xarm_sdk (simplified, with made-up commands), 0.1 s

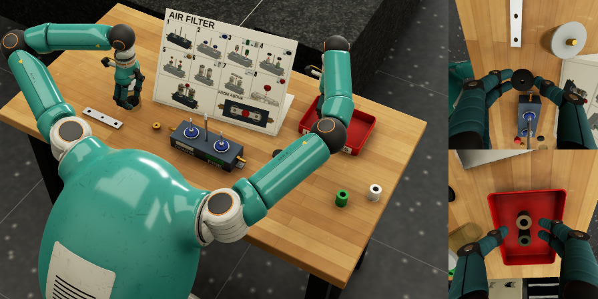R 661 -255 926, 0 0 -100, 100 0 0, 49, tips 0 -34 145, 12 33 147, -12 33 147. L 364 245 969, 0 0 -100, 100 0 0, 33, tips 0 25 145, 12 -24 146, -12 -25 146. Base. Camera -653 -660 2337, 55 32 -77, 50 -86 0
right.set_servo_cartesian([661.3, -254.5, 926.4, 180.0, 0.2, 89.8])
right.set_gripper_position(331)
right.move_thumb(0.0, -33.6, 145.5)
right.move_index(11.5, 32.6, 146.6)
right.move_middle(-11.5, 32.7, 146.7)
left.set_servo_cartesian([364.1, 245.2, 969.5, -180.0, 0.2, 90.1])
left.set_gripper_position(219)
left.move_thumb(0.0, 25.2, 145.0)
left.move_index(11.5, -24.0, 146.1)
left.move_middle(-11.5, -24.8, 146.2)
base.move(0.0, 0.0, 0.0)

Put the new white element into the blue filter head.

right.set_servo_cartesian([658.6, -258.2, 925.3, 180.0, 0.2, 89.7])
right.set_gripper_position(333)
right.move_thumb(0.0, -33.7, 145.4)
right.move_index(11.5, 32.4, 146.5)
right.move_middle(-11.5, 33.5, 146.6)
left.set_gripper_position(115)
left.move_thumb(0.0, 18.1, 143.0)
left.move_index(11.5, -19.4, 144.7)
left.move_middle(-11.5, -17.0, 144.2)
base.move(-0.1, -0.1, 0.0)
